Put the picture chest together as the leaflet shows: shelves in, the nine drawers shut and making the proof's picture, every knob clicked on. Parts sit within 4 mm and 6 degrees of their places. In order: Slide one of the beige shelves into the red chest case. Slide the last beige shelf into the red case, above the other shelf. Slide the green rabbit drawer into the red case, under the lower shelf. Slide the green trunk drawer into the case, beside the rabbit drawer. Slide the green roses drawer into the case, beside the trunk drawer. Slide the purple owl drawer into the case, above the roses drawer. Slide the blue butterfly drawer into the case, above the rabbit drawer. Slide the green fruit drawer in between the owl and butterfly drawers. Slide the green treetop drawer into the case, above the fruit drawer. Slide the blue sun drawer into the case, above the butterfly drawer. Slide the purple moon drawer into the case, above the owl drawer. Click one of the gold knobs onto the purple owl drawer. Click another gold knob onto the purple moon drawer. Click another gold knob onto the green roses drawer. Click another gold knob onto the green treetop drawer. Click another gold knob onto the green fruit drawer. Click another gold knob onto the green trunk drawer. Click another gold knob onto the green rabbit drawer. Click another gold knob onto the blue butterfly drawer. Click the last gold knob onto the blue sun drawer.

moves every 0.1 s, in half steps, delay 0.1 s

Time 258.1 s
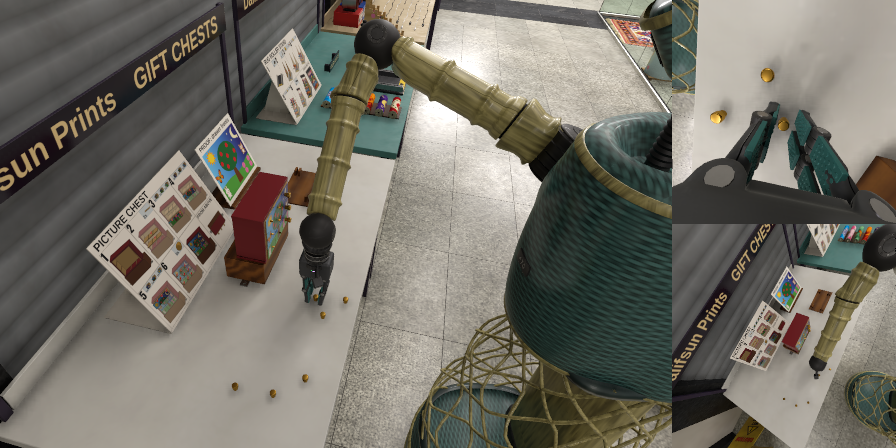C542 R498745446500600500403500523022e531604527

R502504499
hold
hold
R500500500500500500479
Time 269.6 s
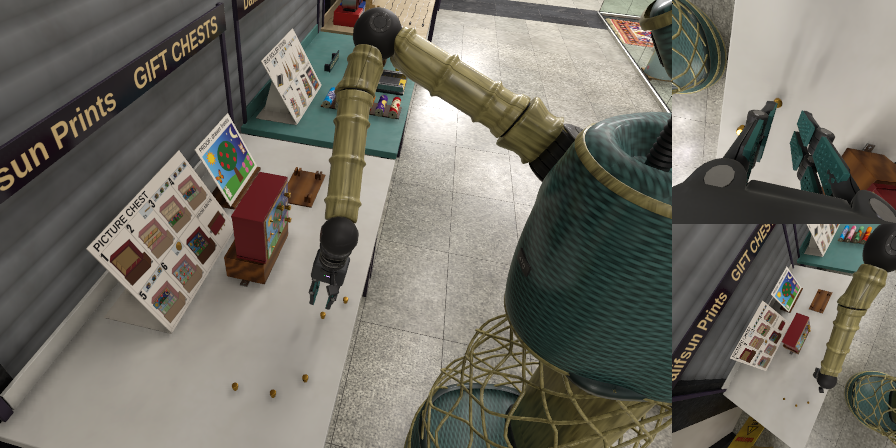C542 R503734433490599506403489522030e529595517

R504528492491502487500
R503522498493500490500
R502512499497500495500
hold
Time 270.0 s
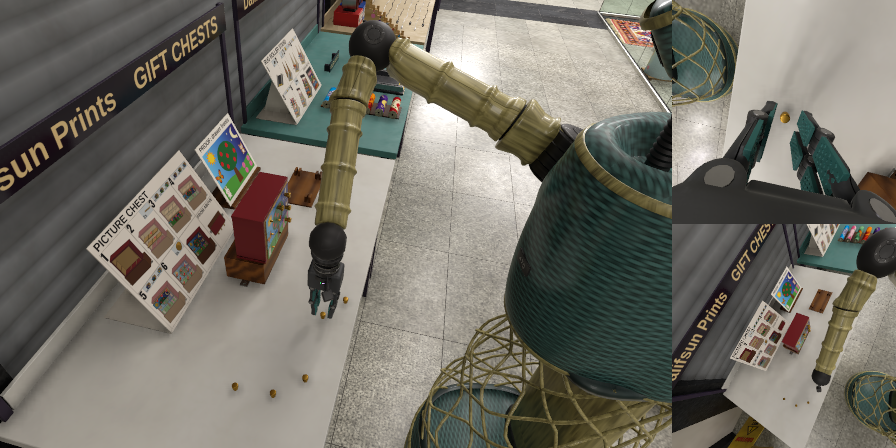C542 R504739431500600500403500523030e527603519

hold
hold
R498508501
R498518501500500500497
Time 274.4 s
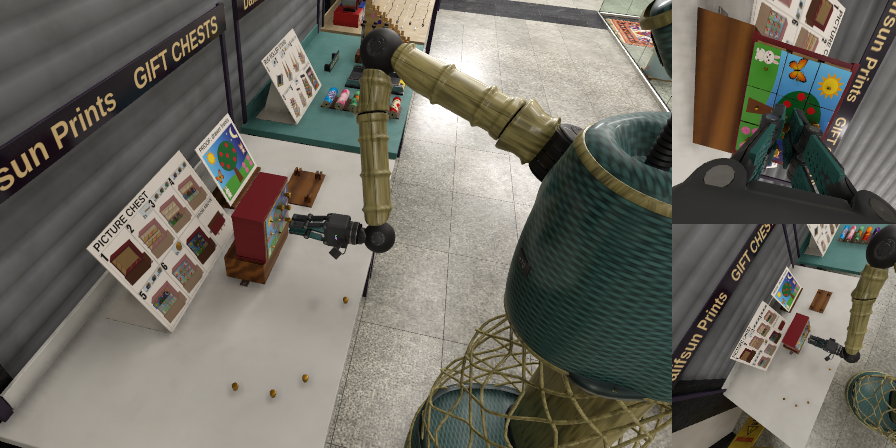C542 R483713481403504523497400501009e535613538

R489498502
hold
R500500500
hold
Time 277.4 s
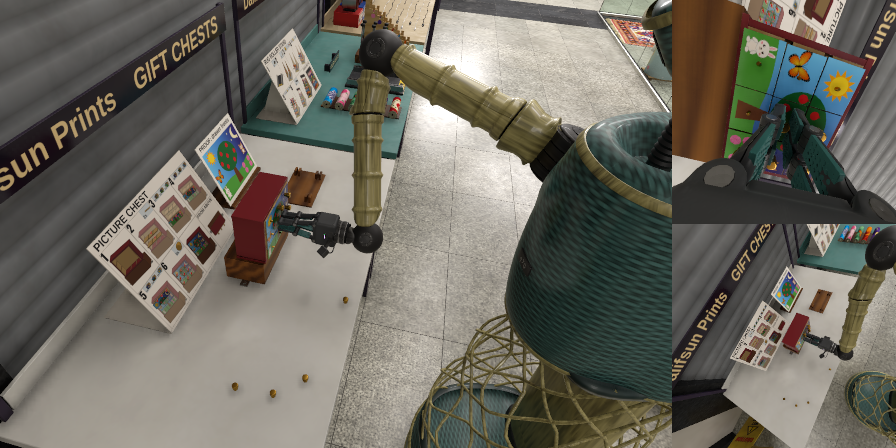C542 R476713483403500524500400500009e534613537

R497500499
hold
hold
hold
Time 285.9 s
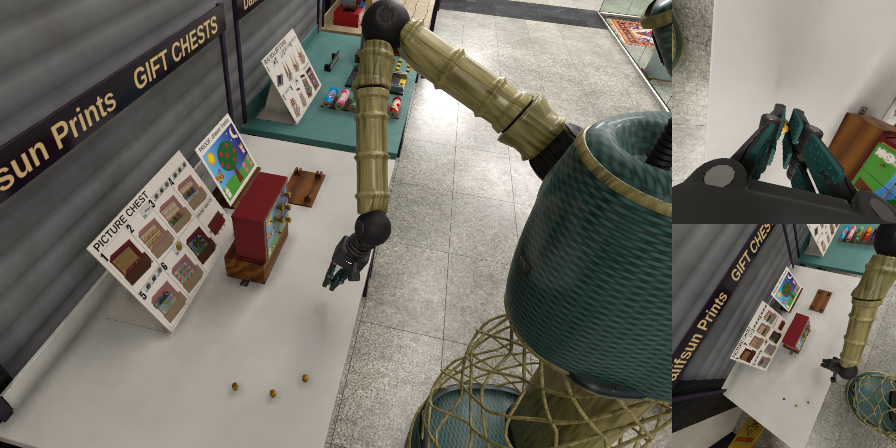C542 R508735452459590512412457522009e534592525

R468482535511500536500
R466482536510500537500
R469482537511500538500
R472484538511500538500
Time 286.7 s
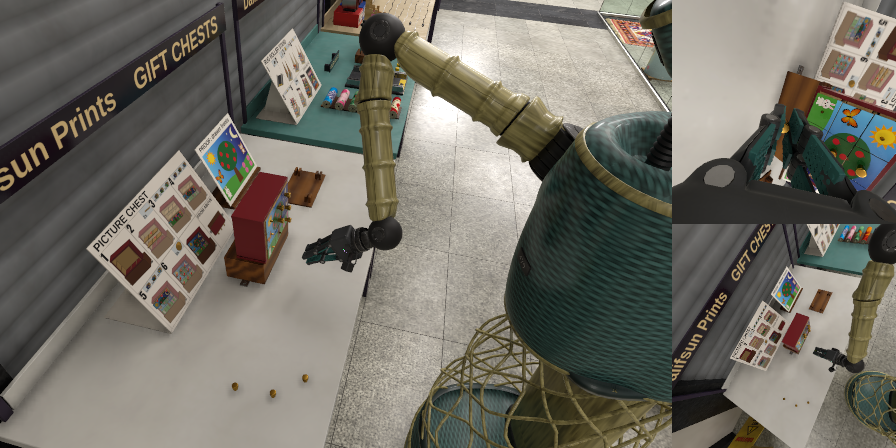C542 R494727468419554522447416512009e534602531

R476492537509500539500
R475496535509498539500
R476498533510498537500
R477500530509500535500
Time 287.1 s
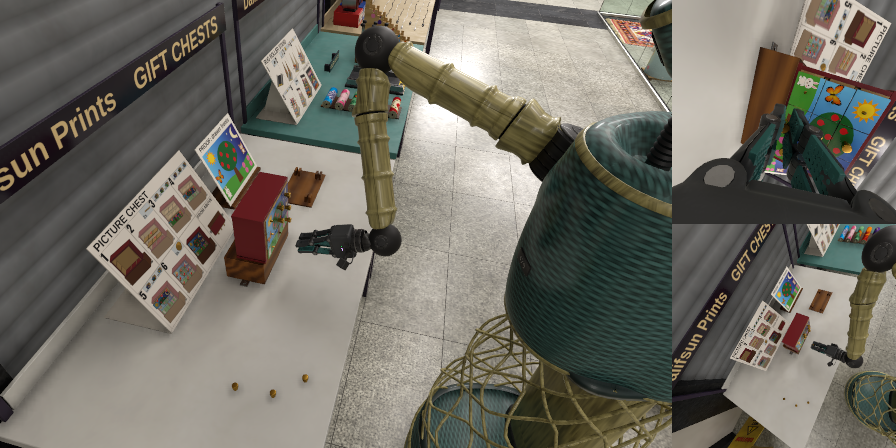C542 R488725476407528523473404506009e531610531

R478500522506500532500
R481502515505500526500
R481502510504500517500
R483500507504500509500
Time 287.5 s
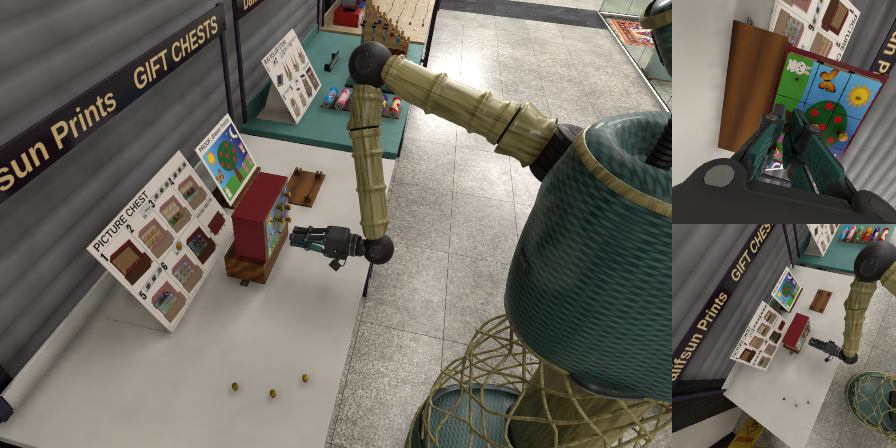C542 R483725481403505524495400501009e528619529

R491500504
R497500499501500502500
hold
hold
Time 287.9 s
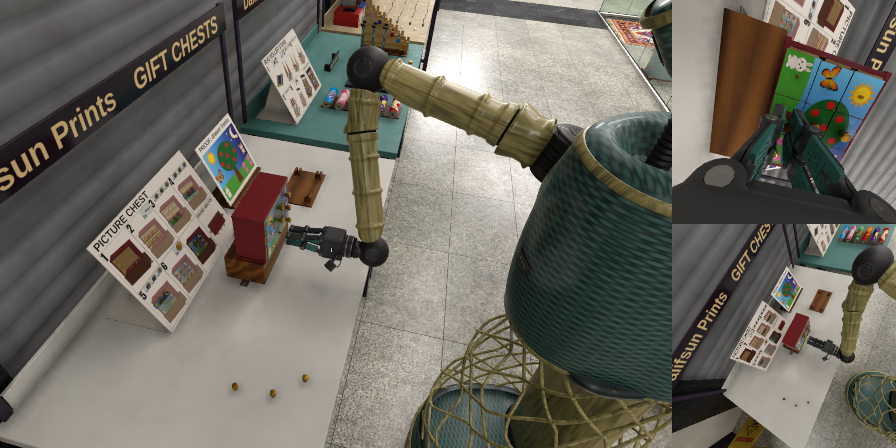C542 R481725482403500524500400500009e527621528

hold
R496498501
R489498502
R489500502
R491500501
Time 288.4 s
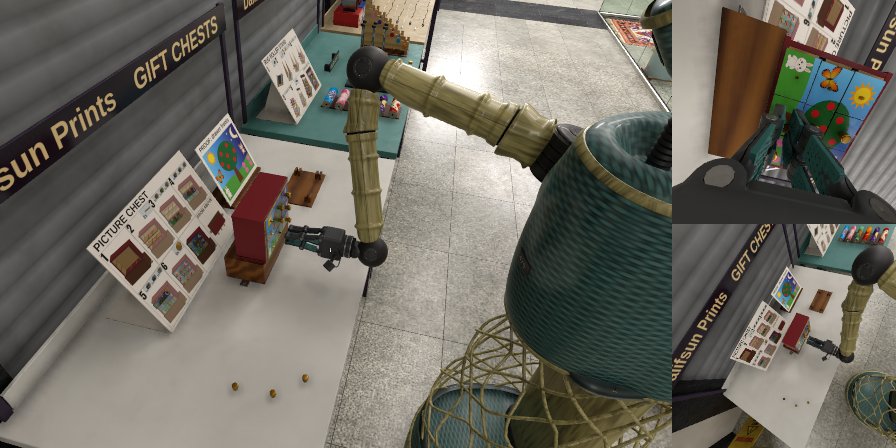C542 R480725482403500524500400500009e527621528

R491500501
R494500502
R494500502
R494498502
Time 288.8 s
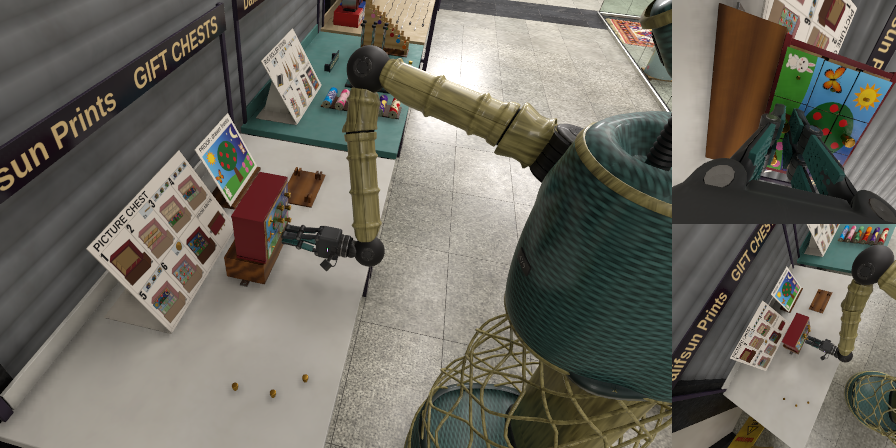C542 R478725482403500524500400500009e527620528

R496498501
R496500501
R496500501
R496500501
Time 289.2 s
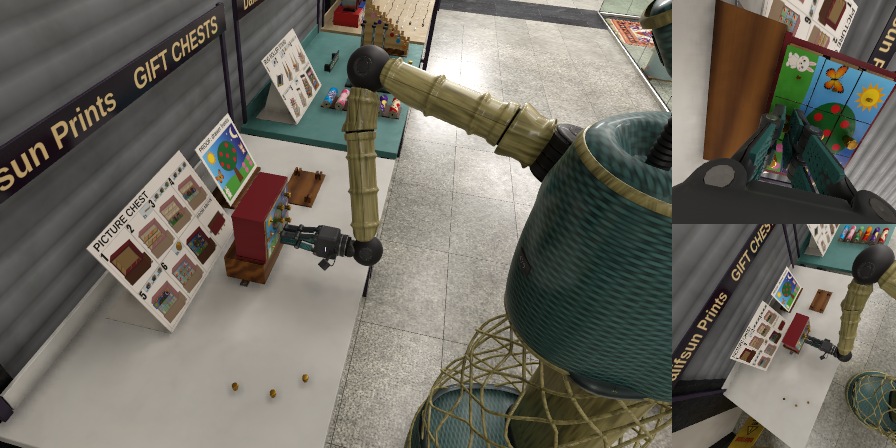C542 R477725483403500524500400500009e527620528

R496498501
R496498501
R496500501
R494500502
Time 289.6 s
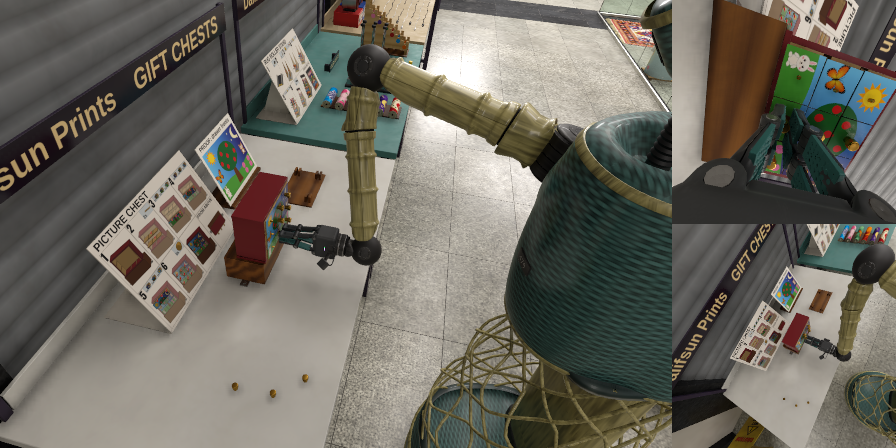C542 R476725483403500524500400500009e527620528

R494500502
R491500501
R489500502
R488500503
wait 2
R496500501
R503500498
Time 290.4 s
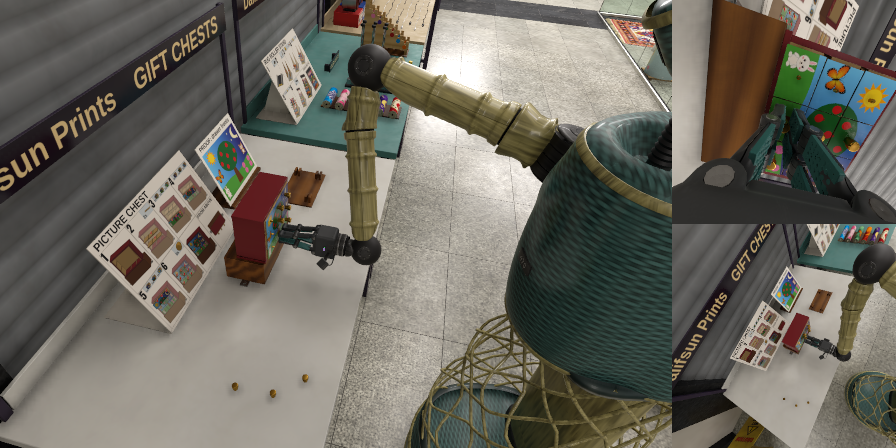C542 R476725483403500524500400500009e527620528

R505500497
R508500497
hold
hold
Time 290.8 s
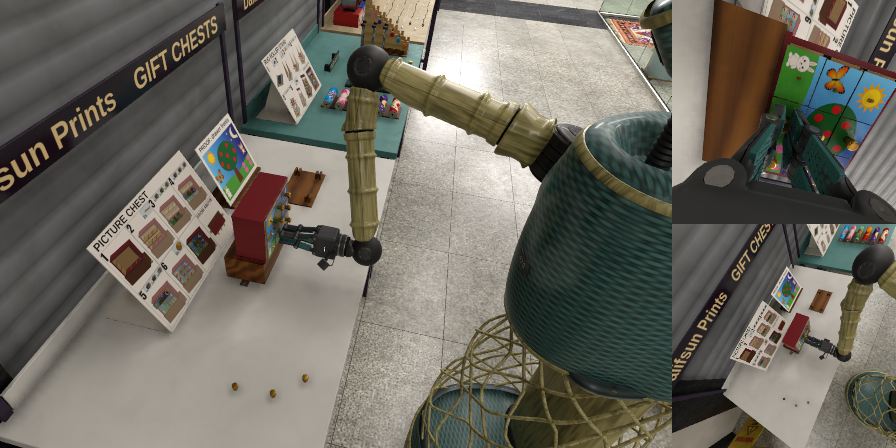C542 R476725483403500524500400500009e527620528

hold
hold
R497500499
R496500501
R496500501
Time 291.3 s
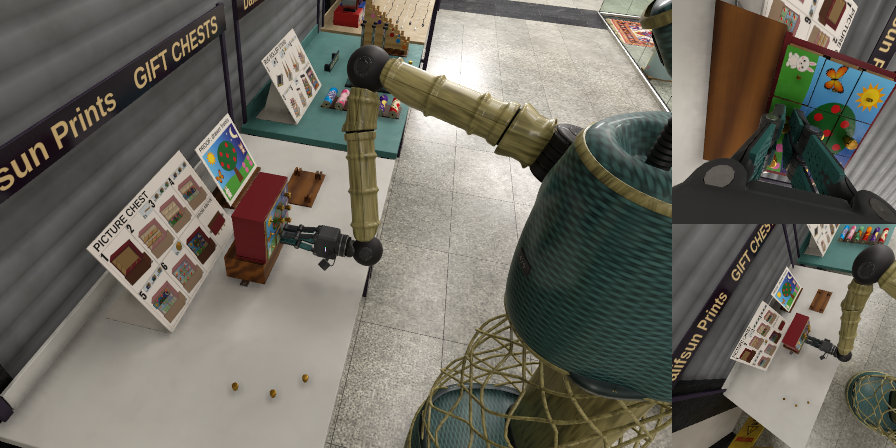C542 R477725483403500524500400500009e527620528

R496500501
R496500501
R496500501
R500500500
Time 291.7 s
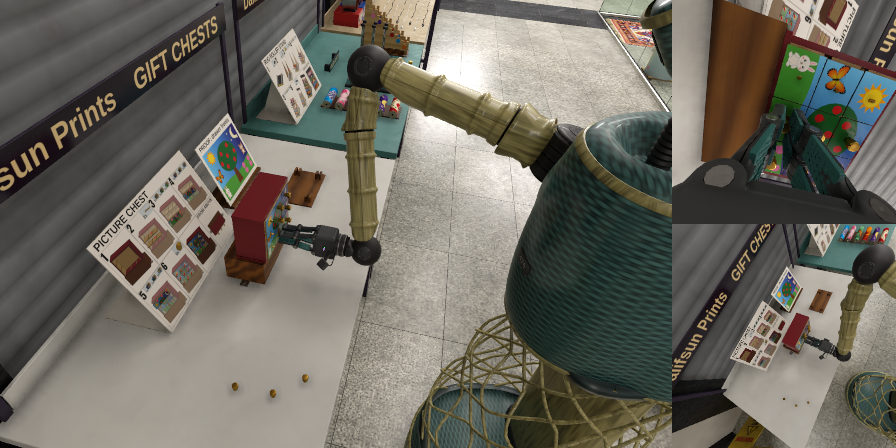C542 R476725483403500524500400500009e527620528

hold
hold
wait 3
R499500498500500500517
hold
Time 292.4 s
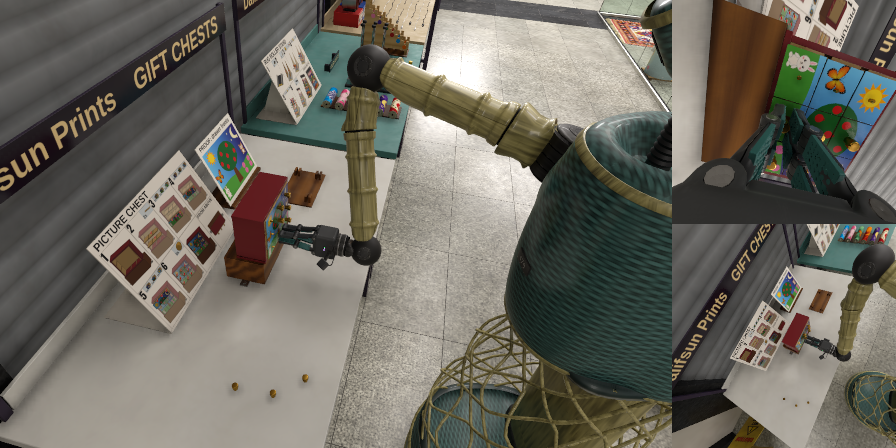C542 R476725483403500524500400500009e527620528

hold
hold
R502498499
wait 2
R523500492499500498500
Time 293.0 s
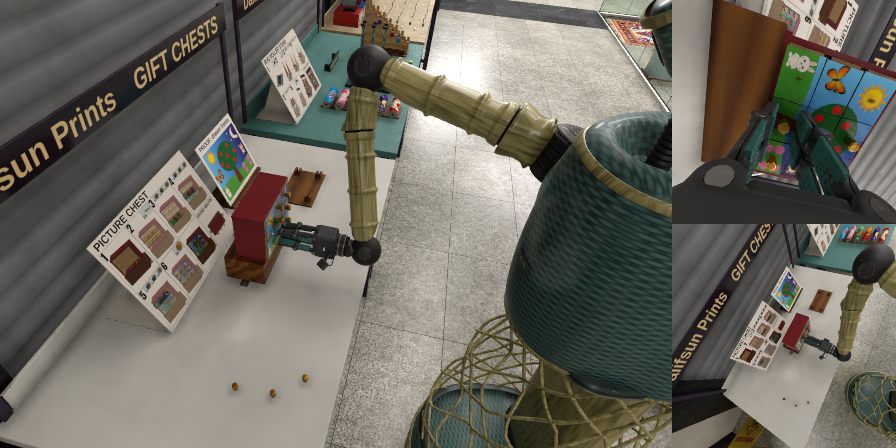C542 R476725483403500524500400500026e527620528

R546500479498500494500
R540502452498502482500
R521504426495502470504
R508506411493500464500
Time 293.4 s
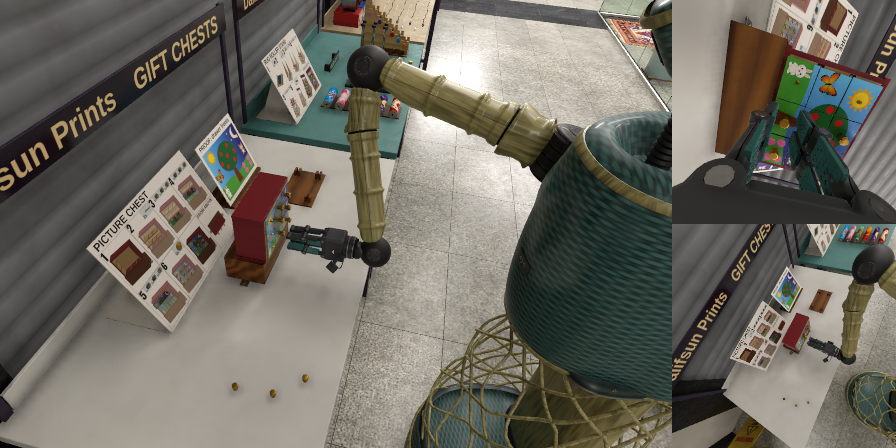C542 R483725478403507524493400501026e527620527

R505506406494500461500
R503506407494498461500
R504506409495496463500
R506508410495496463500
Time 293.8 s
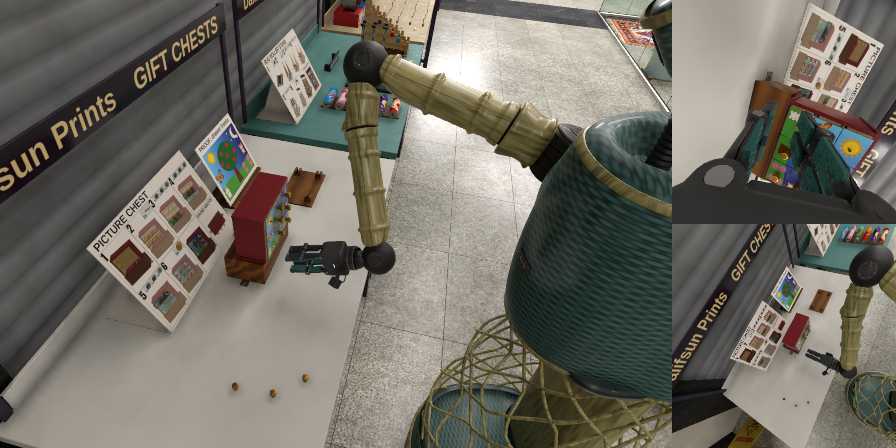C542 R484727458409535523466406506030e524614520

R507508412494494461500
R508508414494494461500
R508508414495496463500
R509508415495498463500
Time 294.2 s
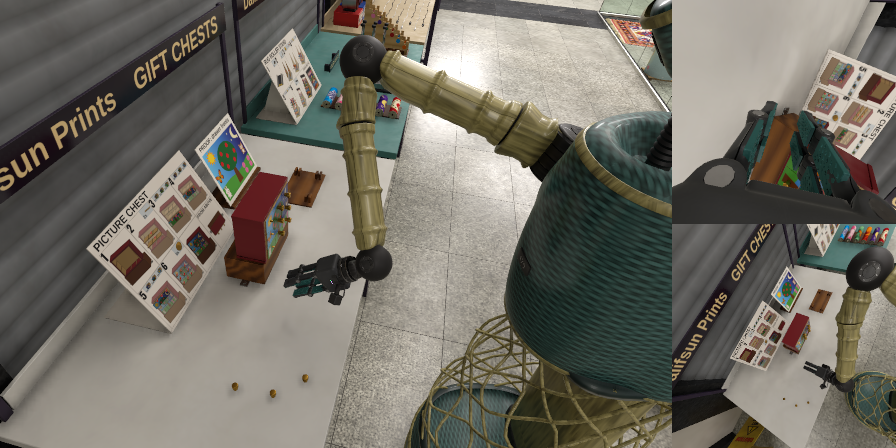C542 R486729438422560518440420508030e521609511

R509508415495498460500
R510508417495498460500
R511508419494500461500
R512510420492502462500
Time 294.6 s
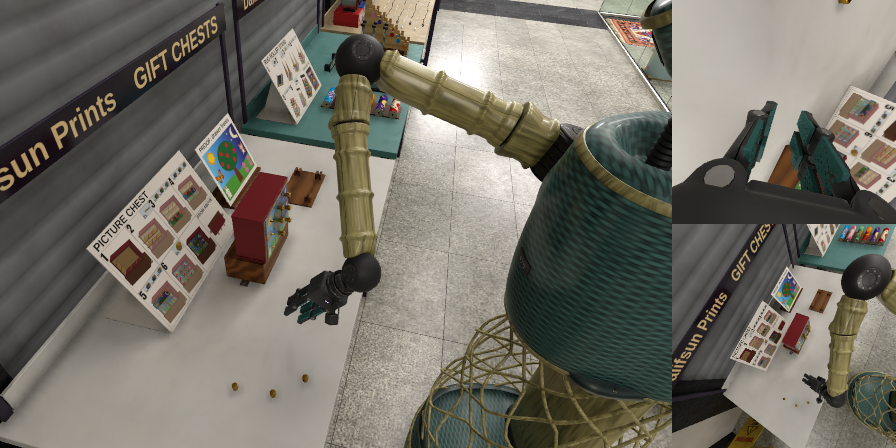C542 R488731419442580515420441509030e518605500

R513512422493502464500
R513514425492504462500e485526469
R513514425490504463500
R511516430489506464500
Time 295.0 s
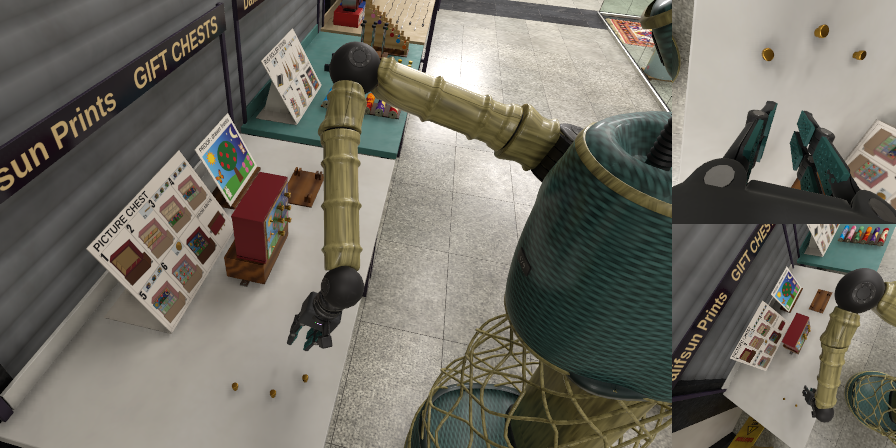C542 R491734402467594512407466514030e515607491

R511516437487508466500
R507516452487508473500
R504514469488508479500
R503514483493506486500
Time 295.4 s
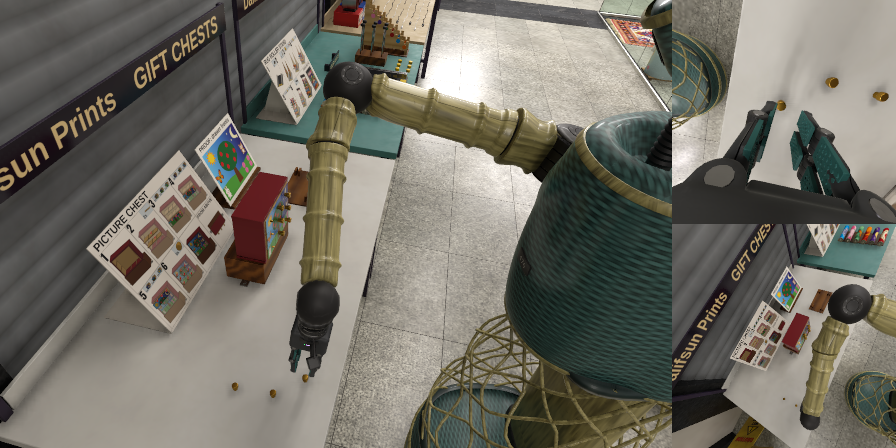C542 R493737388492600504402491520031e512616487

R501514494495502492500
R501510497
hold
hold
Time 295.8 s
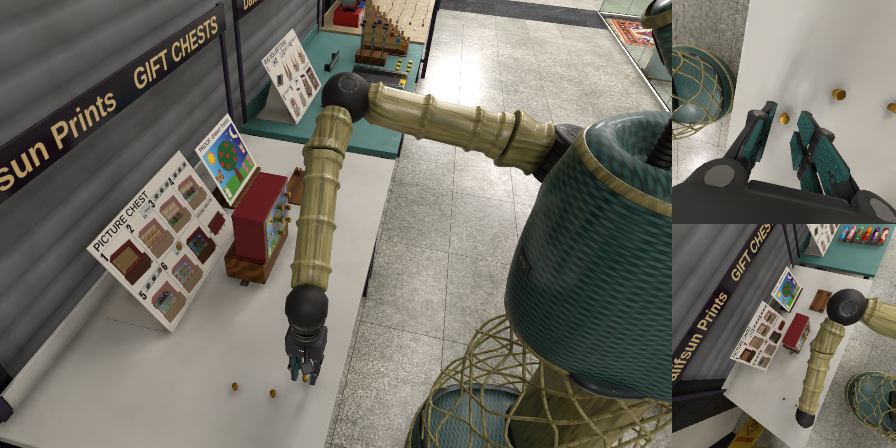C542 R494740385500600500403500523031e512622488

R498508501
R498518501500500500497
R498522501
R500522500500500500496
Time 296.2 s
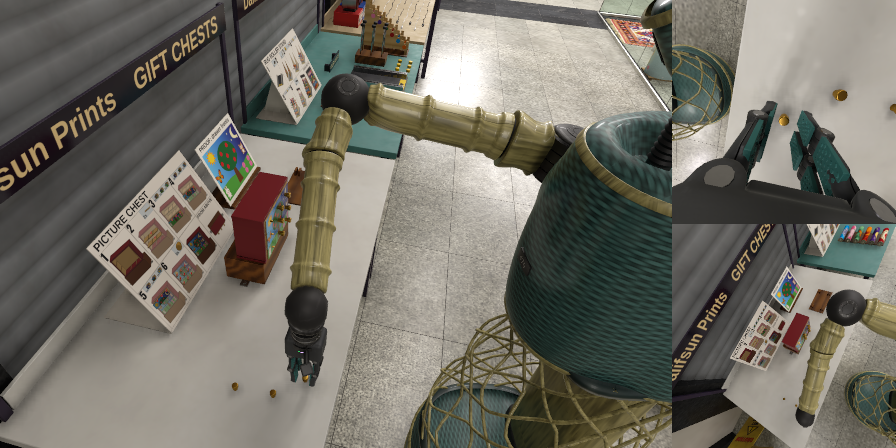C542 R494742385500600500403500523029e511623487

R501518502
R501512502500500500497
R500508500
hold
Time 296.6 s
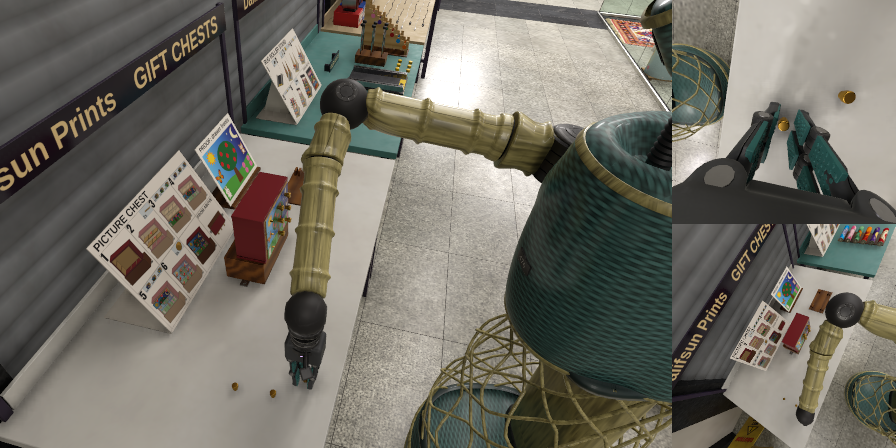C542 R494746386500600500403500523021e511625487

hold
R500500500500500500479
R500500500
hold
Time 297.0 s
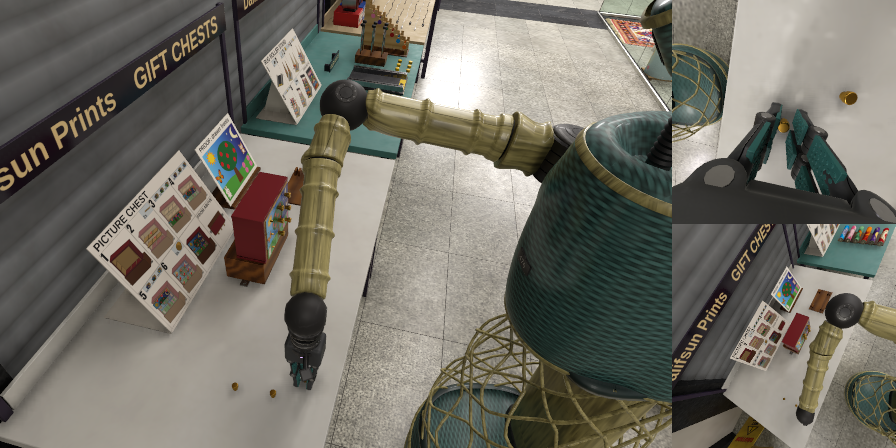C542 R494746385500600500403500523018e511626487

hold
hold
hold
R500482512501500504500
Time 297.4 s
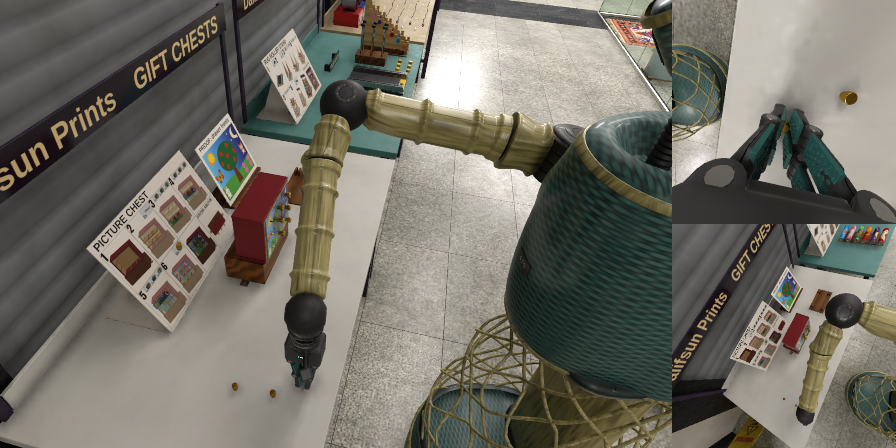C542 R493746385500600500403500523010e511626487

R498468530501500509500
R493470562504500517500
R487478590506498527500e523456561
R481480599506498532500
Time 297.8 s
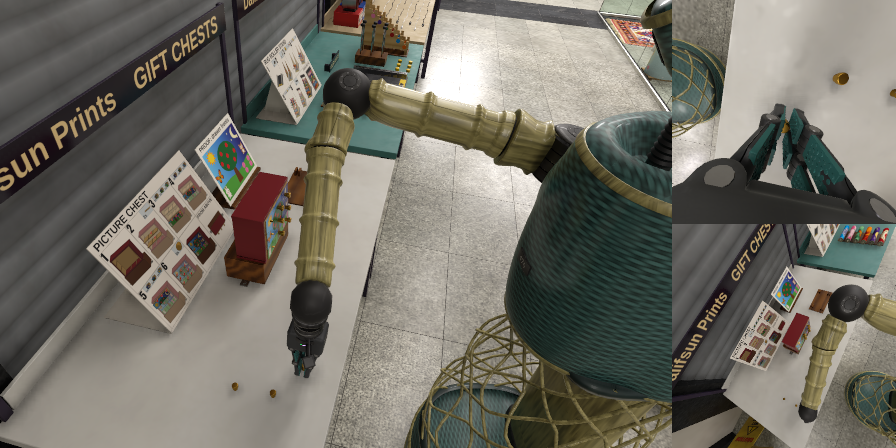C542 R493741393493600501403493523009e513619492

R476476595506498534500
R473472587507498536500
R476472580508500538500
R477474575508500538500e522486548
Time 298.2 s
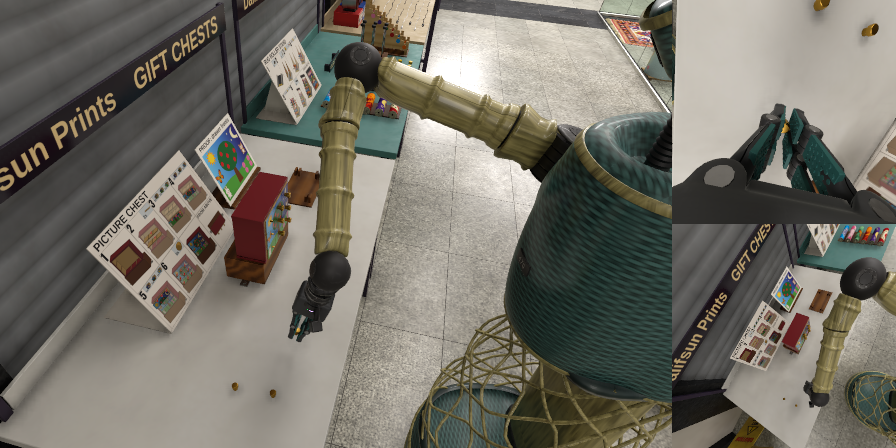C542 R488736414467594504408467520009e519610507

R477474570508500538500
R479476566508500538500
R484478563508502538500
R486480562508502538500
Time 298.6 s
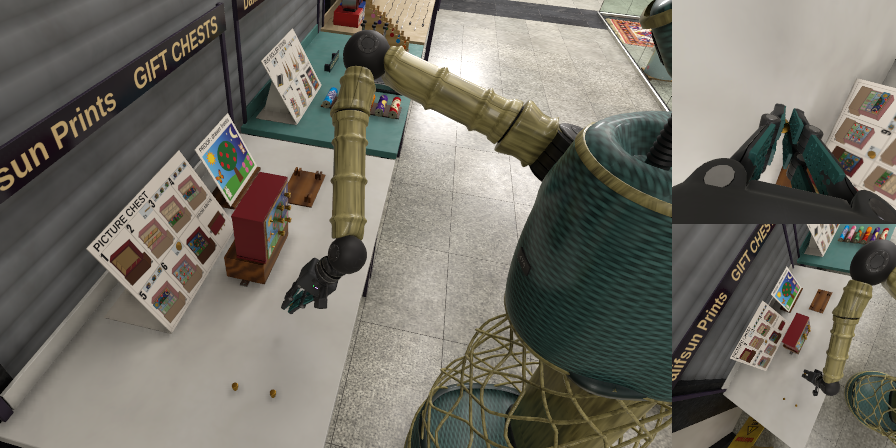C542 R483731428445583508419445518009e524607517

R487482561509502539500
R488484558509502539500
R490486554509502539500
R493490555510504537500
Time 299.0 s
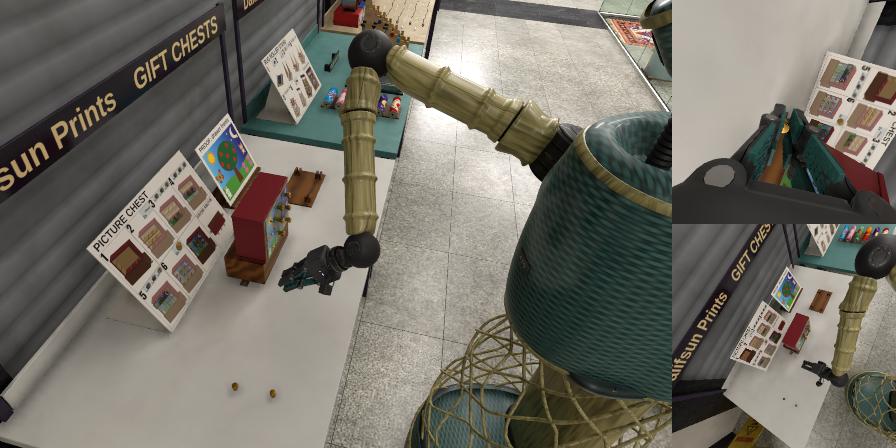C542 R480727442424564513438423515009e527610524

R496494555510504537500e500538514
R497496554511504538500
R498500552511504538500
R497502550511504538500
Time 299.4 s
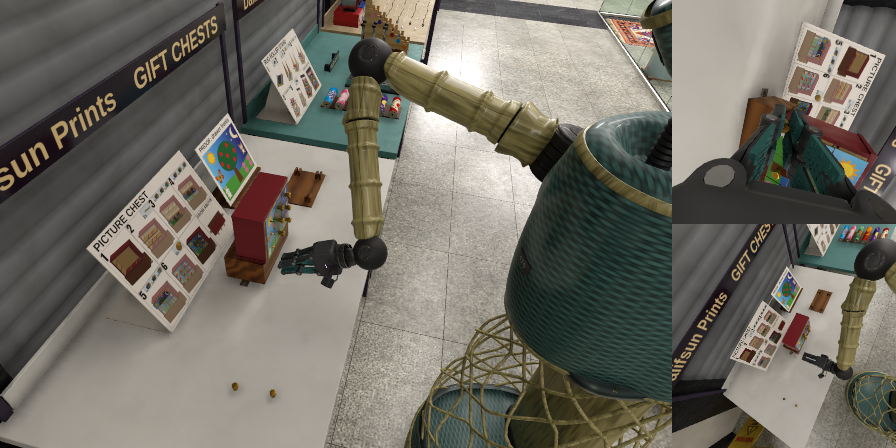C542 R479724455409536519465407510009e528616528

R499504546513504537500
R500504536511504531500
R498504526509502525500
R493502514507502517500
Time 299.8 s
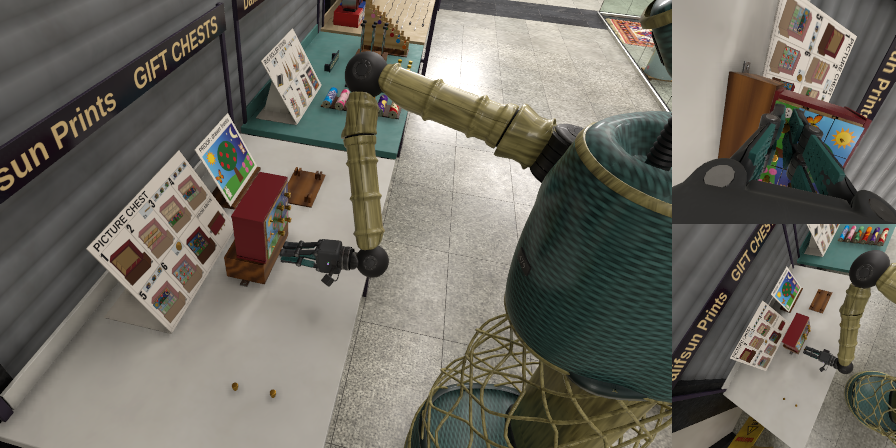C542 R479725465403510522490401503009e526625527

R492502505504502509500
R494500502502502506500
hold
R500500500500500500500
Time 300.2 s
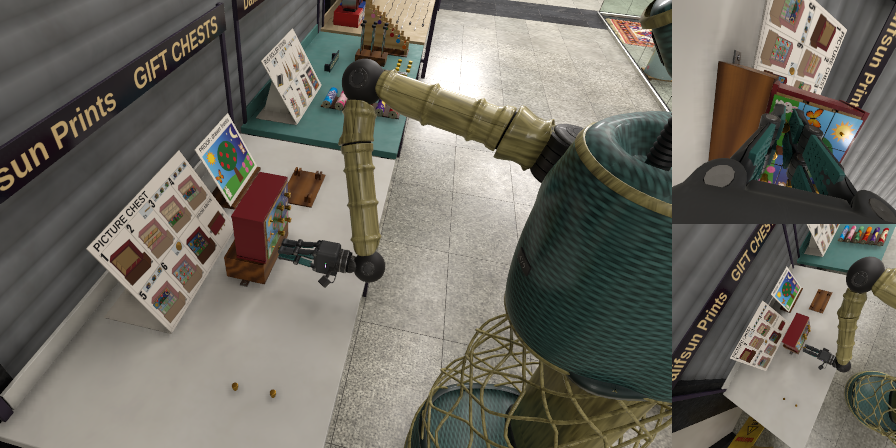C542 R477725467403501523499400500009e524628525

hold
hold
R496500501
R491500501
R489498502
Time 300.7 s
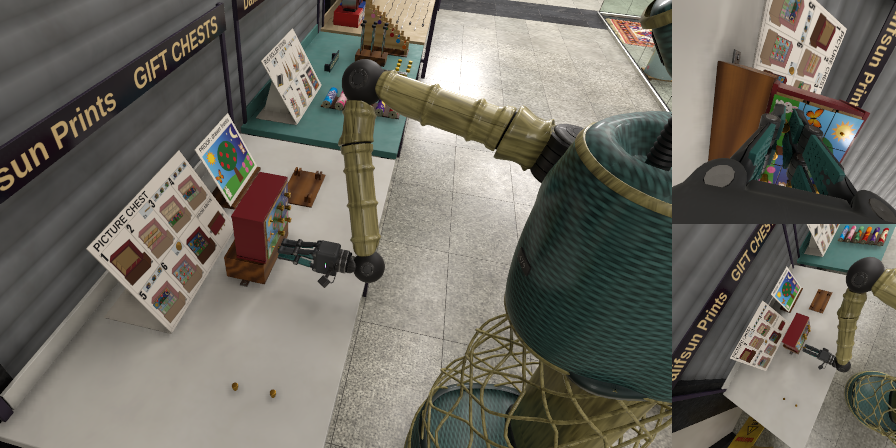C542 R477725467403500523500400500009e524628525

R492498503
R494500502
R493500500
R493498500
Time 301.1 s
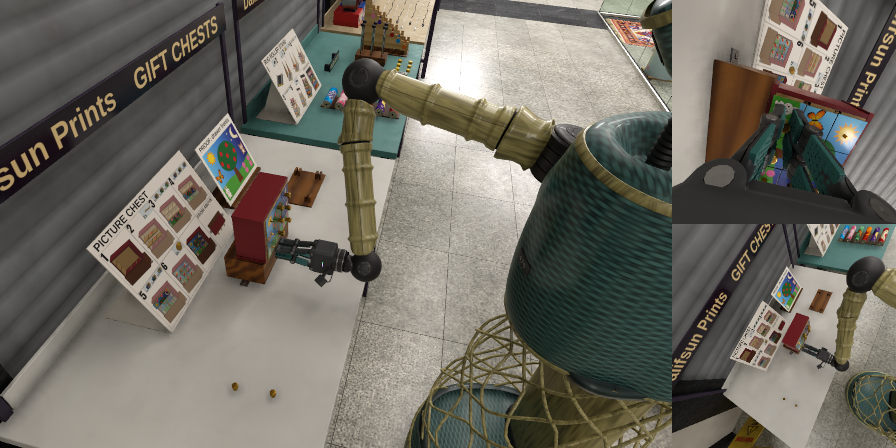C542 R475725468403500524500400500009e525628525

R494498502
R496500501
R496500501
R496500501
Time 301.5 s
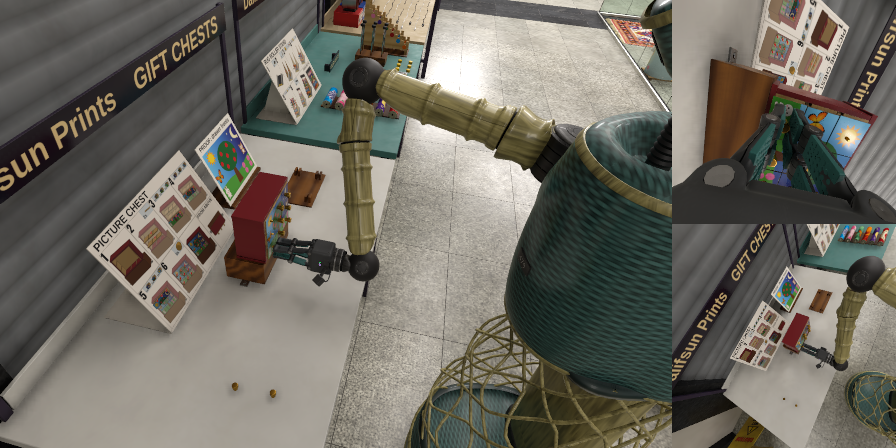C542 R473725468403500524500400500009e525628525

R496498501
R496498501
R496500501
R494500502
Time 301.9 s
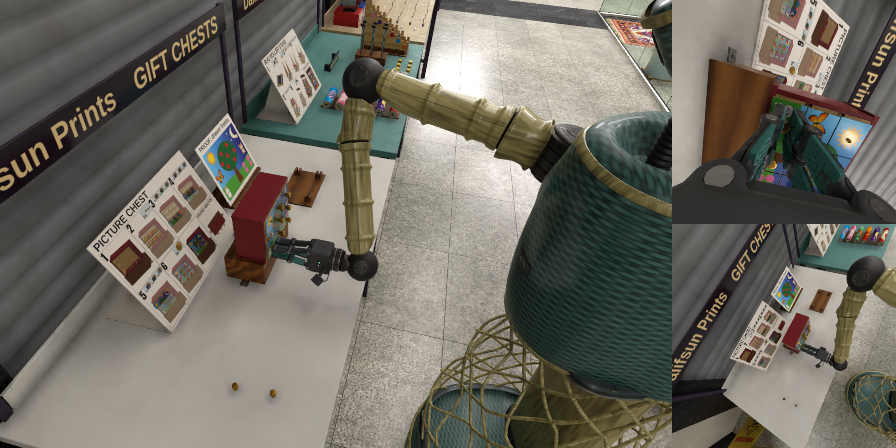C542 R472725469403500523500400500009e525627525

R494500502
R491500501
R489500502
R488500503
R485500503
R498502501
R497500499
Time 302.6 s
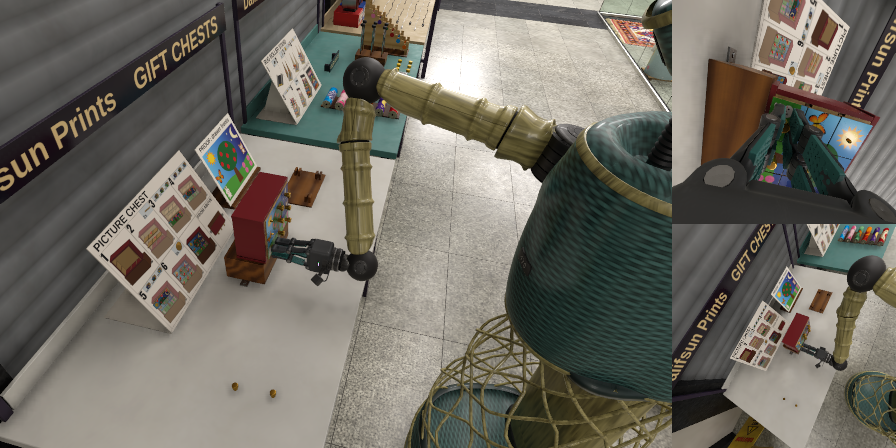C542 R472725469403500523500400500009e525627525

hold
R497500499
hold
hold
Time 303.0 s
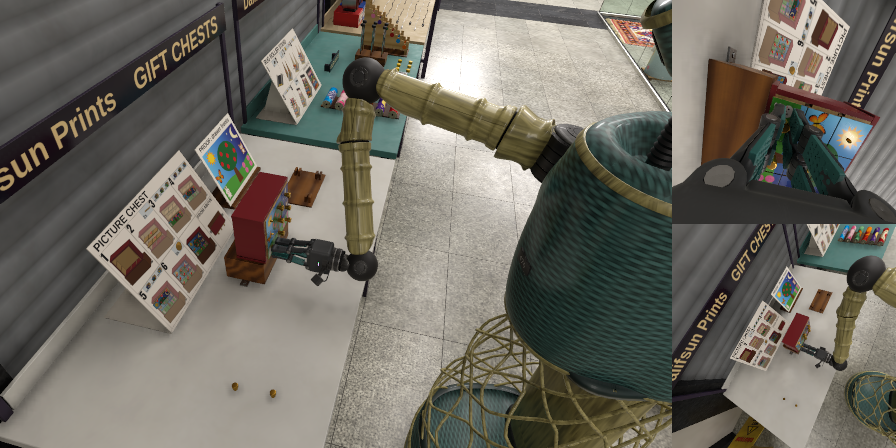C542 R472725469403500523500400500009e525627525

hold
R499500498
R500500500
R502500499
R506500498
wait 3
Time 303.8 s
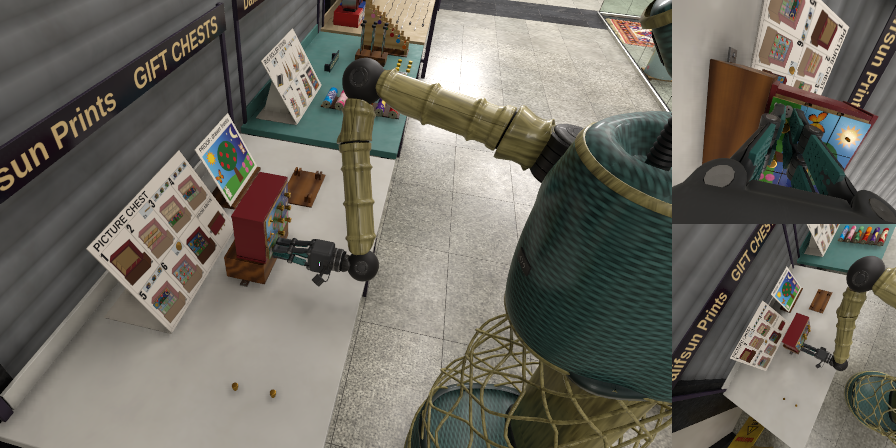C542 R473725469403500523500400500009e525628525

R499500498
R496498501
R494498502
R496500501
R500500500
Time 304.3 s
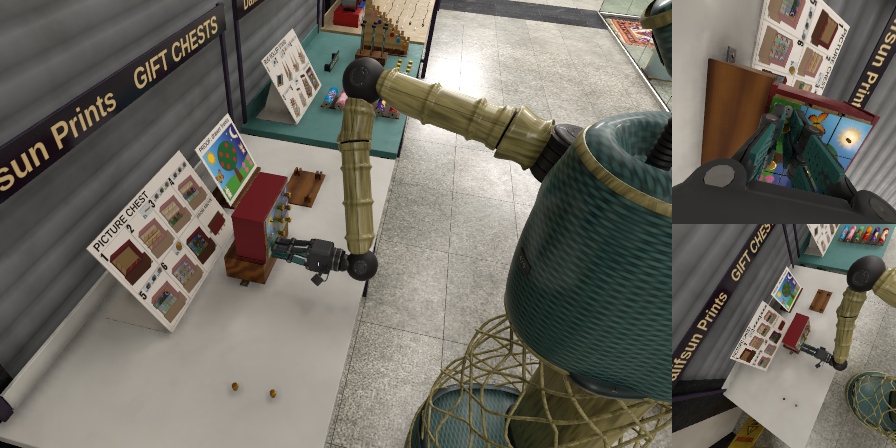C542 R472725469403500524500400500009e525627525

hold
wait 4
R502500499500500500517
R503500498
hold
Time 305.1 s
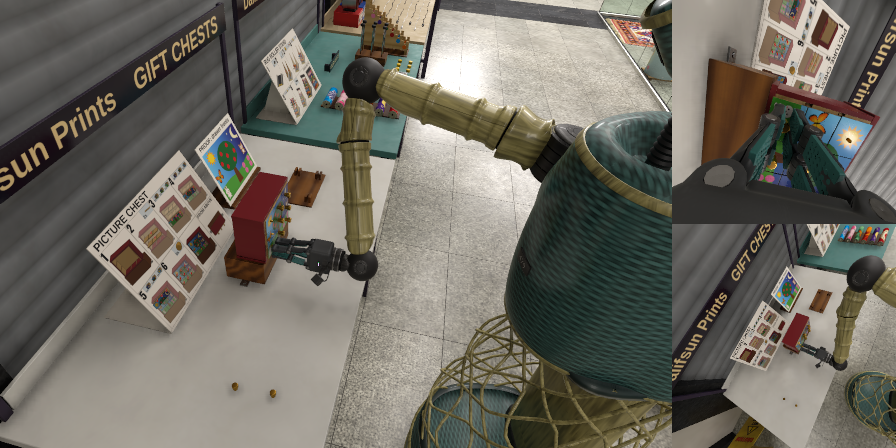C542 R472725469403500523500400500014e525627525

hold
hold
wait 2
R522498493501500497500
R542500484498500494500
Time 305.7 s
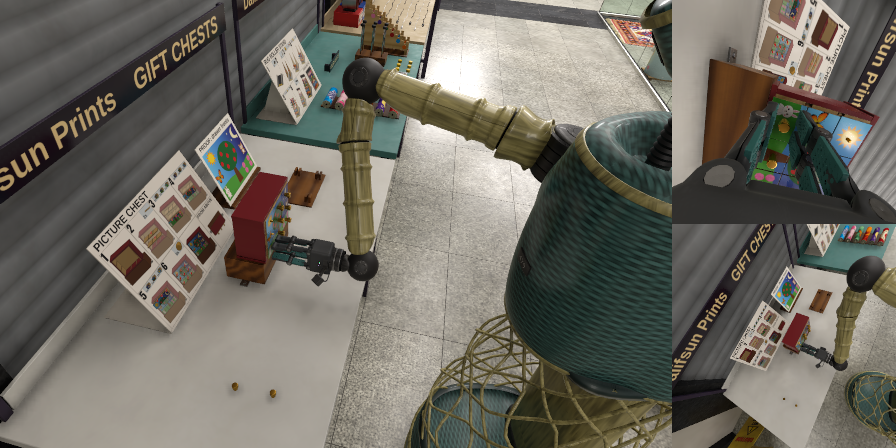C542 R473725469403500523500400500026e525627525

R538504470496500483500
R522508454493500471500
R510508438491500465500
R503508428492500462504
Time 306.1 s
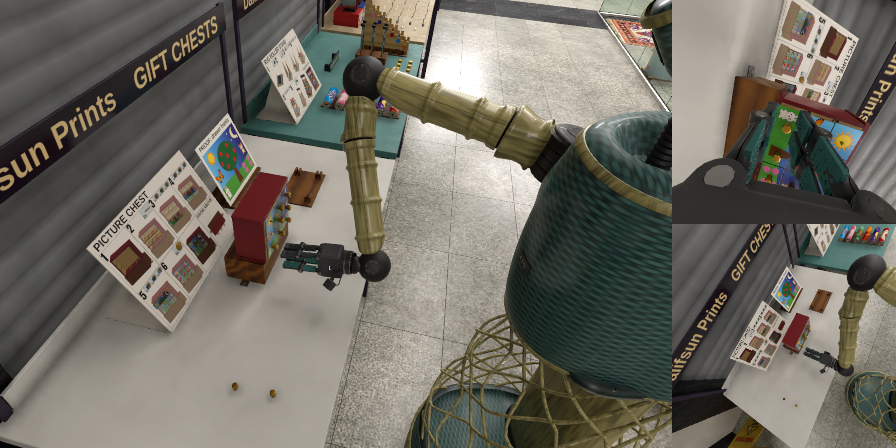C542 R480726461404517523484401504026e525626525

R499508422492500462500
R496508421492500462500
R494508418492500462500
R494508418490500463500
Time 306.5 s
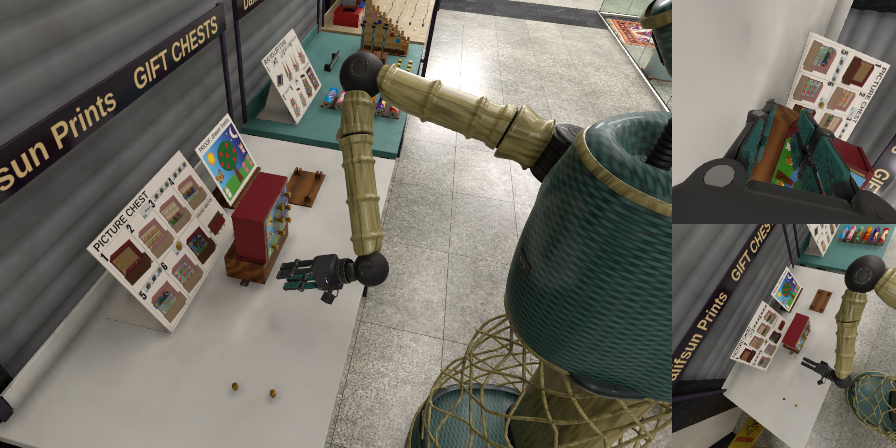C542 R480728446411541522460409509030e523622520

R494506415490500463500
R493504416490500463500
R493506416489500462500
R491506417490500463500
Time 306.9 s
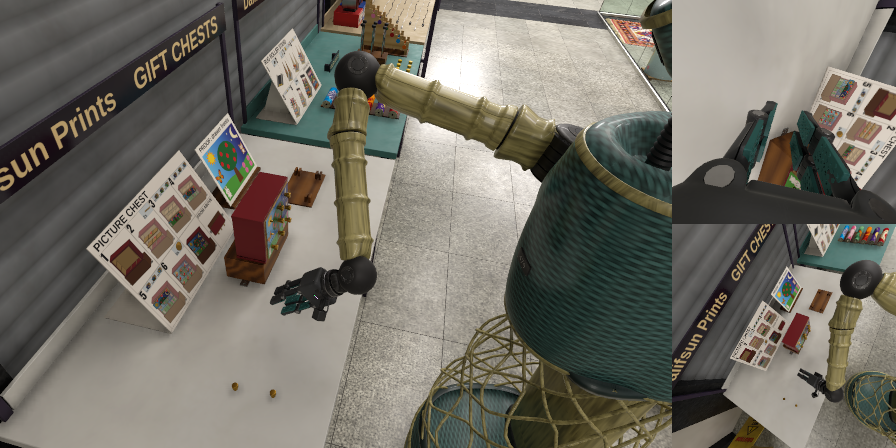C542 R478730425429568519434426516030e519618511

R492506415490500463500e486502461
R492506415490500463500
R494508415490498463500
R496510417490498463500
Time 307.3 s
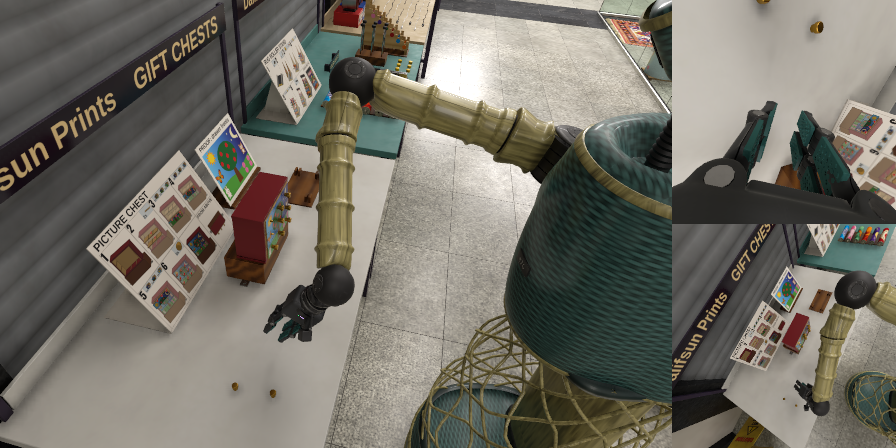C542 R476731406450586513417449521030e516618501

R498512417490500463500e482532459
R497512416490500463500
R498518420489500464500
R499520426489498464500
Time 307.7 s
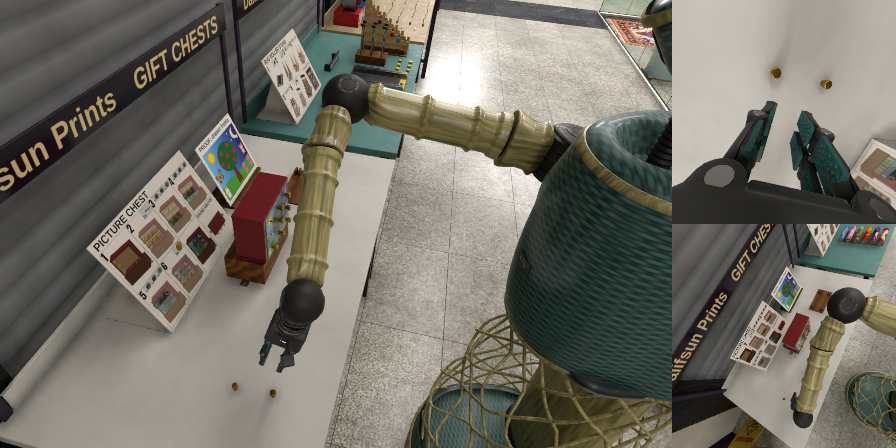C542 R476734387476597507406475523030e512623490

R500518442492498469500
R502516460495500477500
R503516479495500484500
R502514492496500491500
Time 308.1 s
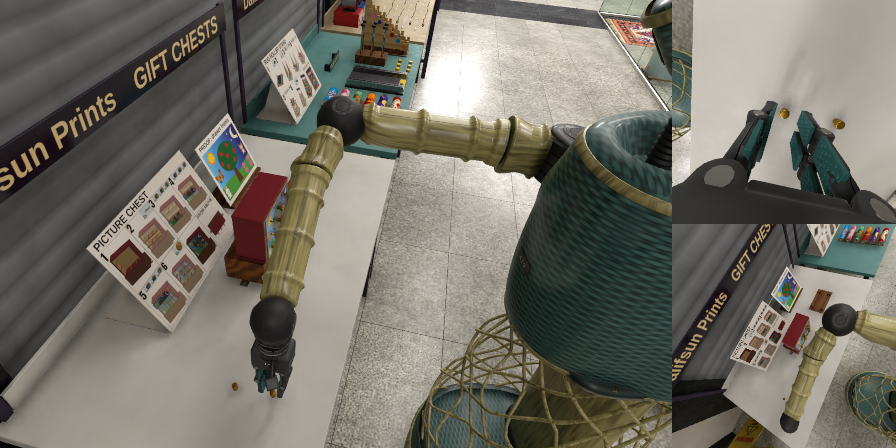C542 R476738376497600501403497523030e510633482

R502510499
hold
hold
hold
